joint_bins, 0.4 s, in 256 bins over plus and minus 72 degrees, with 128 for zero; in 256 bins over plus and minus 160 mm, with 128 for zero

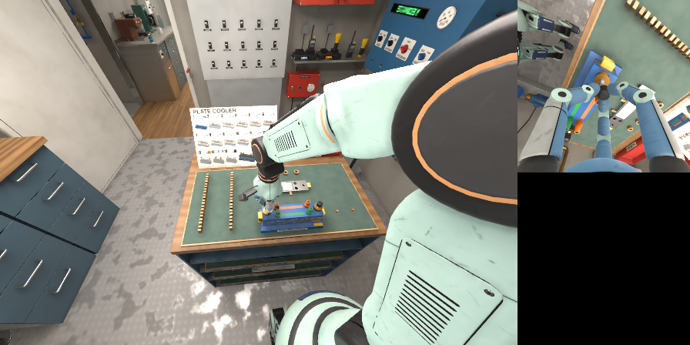R joints -23 11 122 -2 43 23, 362 150 153, 0 0 -100, 100 1 0, 14, tips 0 -15 146, 12 7 146, -13 7 146. Torso joints 321. Base. Head -5 49. Camera 46 203 680, 66 -5 -75, -8 -100 0

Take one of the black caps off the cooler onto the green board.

123 142 104 128 138 132 0 128 128 128 128 128 128 128 128 128 128 128 128 128 128 128
